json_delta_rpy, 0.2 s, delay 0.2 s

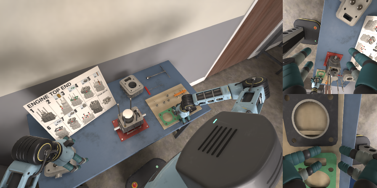R 290 -339 4, -1 -7 -100, -99 11 0, 32, tips 19 -24 109, 19 25 110, -19 24 109, -19 -25 110. L 363 273 283, 3 -20 -98, 99 14 0, 82, tips 19 49 131, 19 -49 131, -19 -49 131, -19 49 131. Base. Camera 135 154 923, 41 -35 -84, -58 -81 6

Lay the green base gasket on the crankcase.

{"right": {"position": {"x": -1.0, "y": -1.4, "z": -0.6}, "rotation": {"roll": 0.0, "pitch": 0.0, "yaw": -0.3}, "grip": 0.28, "thumb": {"thumb_x": 0.0, "thumb_y": -1.0, "thumb_z": 0.8}, "index": {"index_x": 0.0, "index_y": 1.7, "index_z": -0.1}, "middle": {"middle_x": 0.0, "middle_y": 0.8, "middle_z": 1.3}, "ring": {"ring_x": 0.0, "ring_y": -1.8, "ring_z": -0.2}}}
